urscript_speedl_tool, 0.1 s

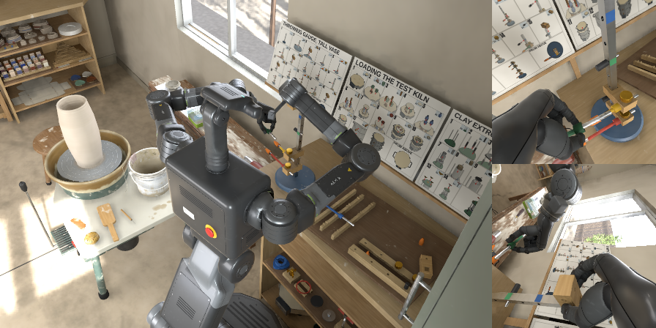R 186 896 1336, 50 75 42, -51 -13 85, 31, tips 15 23 124, 23 68 125, 6 70 125, -10 42 56, -22 41 51. L 92 1097 1424, 13 96 -26, -90 0 -44, 5, tips 16 -33 124, 16 -60 125, 7 -45 63, -10 -43 56, -22 -42 50. Base. Camera 1315, 0 67 74, 100 0 0

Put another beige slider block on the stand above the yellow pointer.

speedl(in_tool([0.012, -0.015, 0.011, 0.00, 0.00, 0.00]), a=5) # right
rq_move(212) # right
set_thumb([0.000, 0.000, 0.000]) # right
set_index([0.000, 0.000, 0.000]) # right
set_middle([0.000, 0.000, 0.000]) # right
set_ring([0.000, 0.000, 0.000]) # right
set_little([0.000, 0.000, 0.000]) # right
speedl(in_tool([0.000, 0.000, 0.000, 0.00, 0.00, 0.00]), a=5) # left
rq_move(255) # left
set_thumb([0.000, 0.000, 0.000]) # left
set_index([0.000, 0.000, 0.000]) # left
set_middle([0.000, 0.000, 0.000]) # left
set_ring([0.000, 0.000, 0.000]) # left
set_little([0.000, 0.000, 0.000]) # left
set_base([0.000, 0.000, 0.00])
